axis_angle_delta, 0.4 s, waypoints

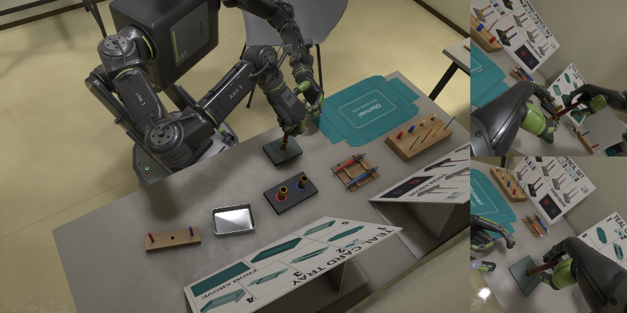R 489 -54 871, -1 0 -100, 100 0 -1, 18, tips 14 29 125, 21 64 127, 4 61 126, -10 44 55, -23 42 50. L 470 48 845, 0 -100 0, -100 0 0, 40, tips 15 -19 125, 24 -74 125, 6 -75 125, -10 -40 66, -22 -39 59. Base. Camera 706 -637 1640, -30 45 -84, 81 59 3

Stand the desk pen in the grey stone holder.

right position: -0.1 0.2 0.0; rotation: -0.30 -0.95 0.05 0.8; gripper: 1.6; thumb: 0.0 0.1 0.0; index: 0.0 -0.2 -0.1; middle: 0.0 0.0 0.0; ring: 0.0 0.0 0.0; little: 0.0 0.0 0.0
left position: 0.0 0.0 0.0; thumb: 0.0 0.0 0.0; index: 0.0 0.0 0.0; middle: 0.0 0.0 0.0; ring: 0.0 0.0 0.0; little: 0.0 0.0 0.0
